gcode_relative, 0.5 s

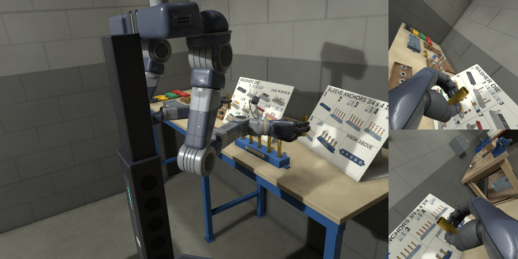R 461 -227 206, 99 -2 -16, -1 -100 5, 14, tips 15 32 125, 23 61 125, 7 61 126, -10 43 56, -22 42 51. L 471 268 204, 98 0 -19, -2 -100 -7, 15, tips 14 -32 124, 23 -63 125, 6 -62 125, -10 -42 58, -22 -41 52. Base. Camera -351 -905 595, 43 83 -35, 87 -49 -8

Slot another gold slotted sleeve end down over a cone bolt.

T1 G91 G1 X-10.9 Y70.2 Z-9.1 A0.1 B-0.9 C-1.2 S0.3
T1 M100 (thumb) 0.6 -0.9 -0.2
T2 G91 G1 X0.1 Y0.4 Z-0.2 A0.0 B0.0 C0.0 S0.4
